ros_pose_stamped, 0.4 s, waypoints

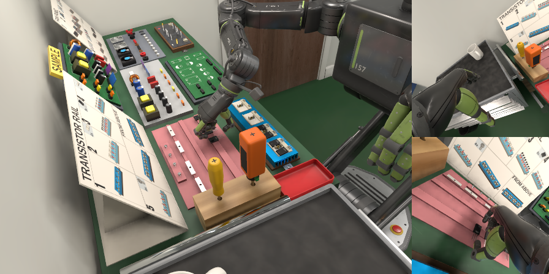R 518 -166 826, 0 0 -100, 99 -10 0, 30, tips 16 16 107, 16 78 108, 6 44 74, -10 41 66, -21 39 59. L 458 289 1124, 0 0 -100, -100 0 0, 96, tips 15 12 123, 21 -106 124, 4 -106 125, -13 -107 122, -28 -104 102. Base. Camera 814 425 1431, -30 -67 -68, -87 49 -10
right_pose: {position: {x: 0.5177, y: -0.1661, z: 0.8264}, orientation: {x: 0.743, y: 0.669, z: -0.002, w: 0.002}}
right_gripper: {position: 0.0301}
right_thumb: {thumb_x: 0.0161, thumb_y: 0.0160, thumb_z: 0.1070}
right_index: {index_x: 0.0158, index_y: 0.0784, index_z: 0.1080}
right_middle: {middle_x: 0.0065, middle_y: 0.0438, middle_z: 0.0738}
right_ring: {ring_x: -0.0097, ring_y: 0.0405, ring_z: 0.0656}
right_little: {little_x: -0.0212, little_y: 0.0391, little_z: 0.0592}
left_pose: {position: {x: 0.4577, y: 0.2886, z: 1.1239}, orientation: {x: 0.707, y: -0.707, z: 0.000, w: 0.001}}
left_gripper: {position: 0.0960}
left_thumb: {thumb_x: 0.0150, thumb_y: 0.0120, thumb_z: 0.1231}
left_index: {index_x: 0.0211, index_y: -0.1056, index_z: 0.1242}
left_middle: {middle_x: 0.0040, middle_y: -0.1062, middle_z: 0.1253}
left_ring: {ring_x: -0.0126, ring_y: -0.1069, ring_z: 0.1215}
left_little: {little_x: -0.0281, little_y: -0.1044, little_z: 0.1022}
base: {forward: 0.0000, left: 0.0000, turn_left: 0.000}

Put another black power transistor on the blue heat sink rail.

right_pose: {position: {x: 0.5161, y: -0.1646, z: 0.8084}, orientation: {x: 0.740, y: 0.673, z: 0.001, w: -0.001}}
right_gripper: {position: 0.0304}
right_thumb: {thumb_x: 0.0160, thumb_y: 0.0160, thumb_z: 0.1069}
right_index: {index_x: 0.0160, index_y: 0.0780, index_z: 0.1080}
right_middle: {middle_x: 0.0065, middle_y: 0.0440, middle_z: 0.0733}
right_ring: {ring_x: -0.0098, ring_y: 0.0406, ring_z: 0.0656}
right_little: {little_x: -0.0209, little_y: 0.0390, little_z: 0.0592}
left_pose: {position: {x: 0.4579, y: 0.2885, z: 1.1238}, orientation: {x: 0.707, y: -0.707, z: 0.000, w: 0.001}}
base: {forward: 0.0001, left: -0.0002, turn_left: 0.000}
